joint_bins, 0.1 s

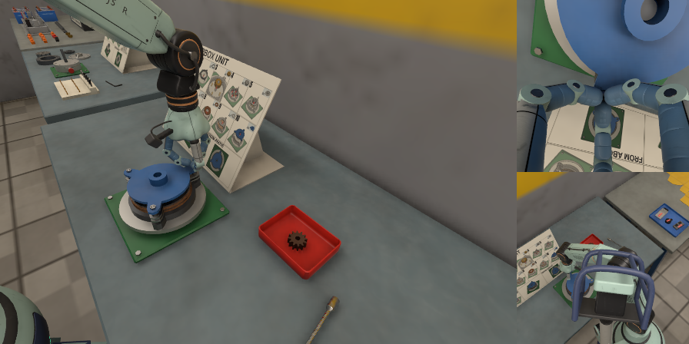R joints -31 13 106 -7 52 -67, 378 228 89, 0 0 -100, -20 98 0, 4, tips 0 -9 133, 9 5 132, -9 5 132. Torso joints 198. Base. Camera 350 -281 465, 28 73 -62, 94 -33 3

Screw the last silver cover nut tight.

128 128 127 128 128 174 0 128 128 128 128 128 128 128 128 128 128 128 128 128
